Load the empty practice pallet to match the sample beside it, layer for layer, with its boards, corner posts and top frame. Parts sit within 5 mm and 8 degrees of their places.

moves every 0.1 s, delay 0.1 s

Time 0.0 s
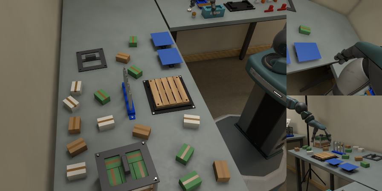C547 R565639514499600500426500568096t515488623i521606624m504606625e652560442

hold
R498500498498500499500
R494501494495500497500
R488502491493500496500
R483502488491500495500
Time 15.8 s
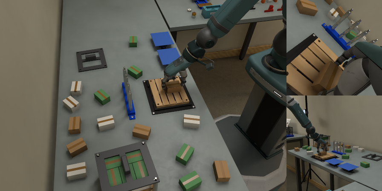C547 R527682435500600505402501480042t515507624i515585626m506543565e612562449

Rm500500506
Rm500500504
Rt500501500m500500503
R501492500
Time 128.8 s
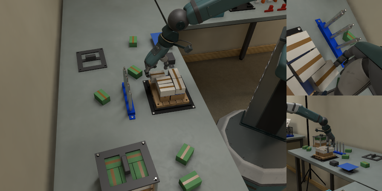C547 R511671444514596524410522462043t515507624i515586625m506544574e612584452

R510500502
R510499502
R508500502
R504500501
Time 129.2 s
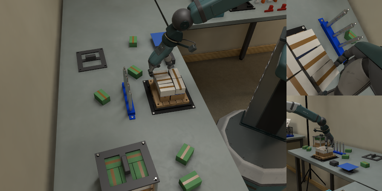C547 R515671445513596524410522462043t515507624i515586625m506544574e614582453

hold
R501500500
hold
hold
hold
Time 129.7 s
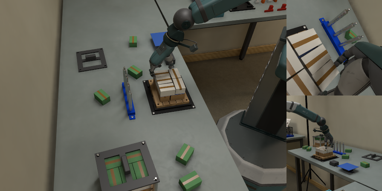C547 R516671445513596524410522462043t515507624i515586625m506544574e615581453

hold
R498497500
R496492499
R497483499
R499475499
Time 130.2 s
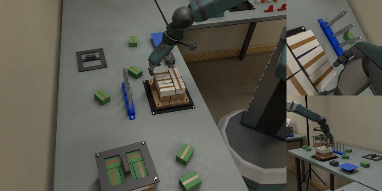C547 R515668445514596524410522462043t515507624i515586625m506544574e615581453

R500471499
R500473500
R501484500
hold
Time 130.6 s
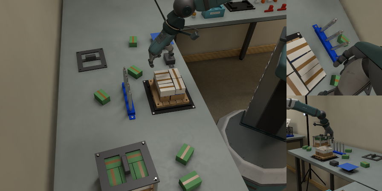C547 R515657444513596524410522462043t515507624i515586625m506544574e618579453

hold
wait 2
R500500499 B499500501
B491500511
B476499528
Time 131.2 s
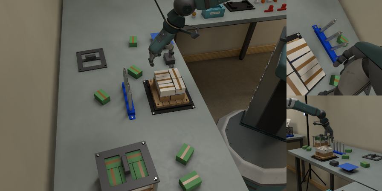C547 R515657444513596524410522462043t515507624i515586625m506544574e618578453

R501498501 B463499545
R502498501 B458498552
B463498549
B474499534
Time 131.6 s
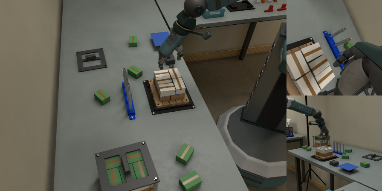C547 R525656438511596525415522452043t515507624i515586625m506544574e626578459

B490499514
R498501500 B509500502
B527499497
B540499496
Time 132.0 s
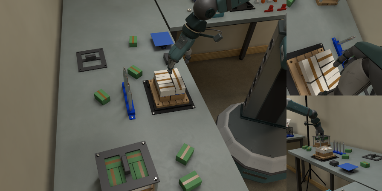C547 R530656433509596525418522447043t515507624i515586625m506544574e630578459

B547499499
B547499501
B541500500
B527500501
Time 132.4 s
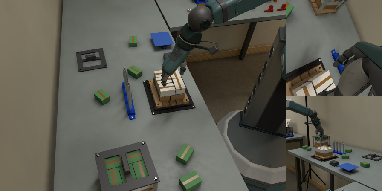C547 R523657415509596526418522447043t515507624i515586625m506544574e624579442

B511500500
hold
hold
hold
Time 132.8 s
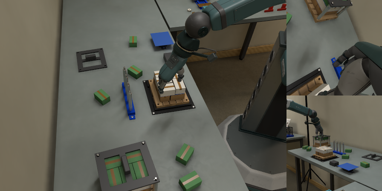C547 R521656409509596526418522447043t515507624i515586625m506544574e621579435

hold
hold
R503501515504494502500t500507500i500493500
R505503531508486503500t500512500i500488500
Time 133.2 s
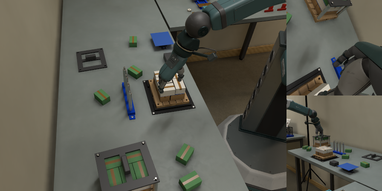C547 R521657409509596526418522447043t515507624i515586625m506544574e621579435

R508504546512480505500t500511500i500488500
R511506556515476506500t500510500i500488500
R513507562517475505500t500509500i500488500
R512507564519475504500t500509500i500495500
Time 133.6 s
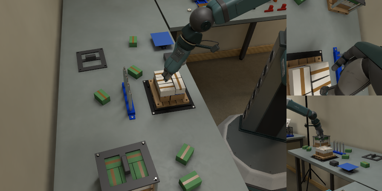C547 R524658428493590542433527431024t515519624i515573625m506544574e627573441

R511508565519475504500t500502500i500498500
R512509565520476503500t501503499i501494499m500500499
R513511566520477502500t500503500i500497500m500500501
R512513567520478502500t500503499i500497499m499500500
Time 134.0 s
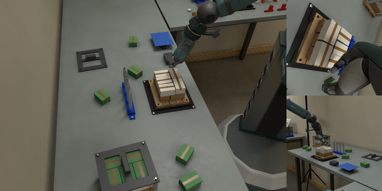C547 R529662455468574559460546421014t515526624i515565625m507544574e633569449

R512514567521478501500t500502500i500501500m500500501
R512514567521478500500t500502500i500497500m500500499
R512514567521479499500t501505499i501494499m500500497
R511514568522480498500t500499500i500501500m500500501
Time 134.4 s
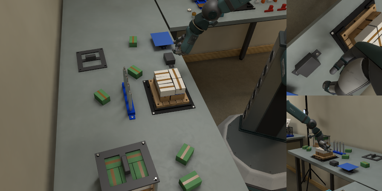C547 R533667483446554564485569429009t515529624i515563625m506544574e635568456

R511514569522481496500t500499501m500500501
R511514569522481495500
R511520565521482495500
R510526558518485495500
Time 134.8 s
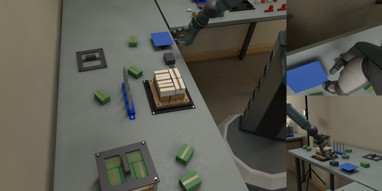C547 R537672511429537560507589455009t515529624i516563625m506544574e633571466

R508530540512490496500
R505530521506495498500
R502519509
hold
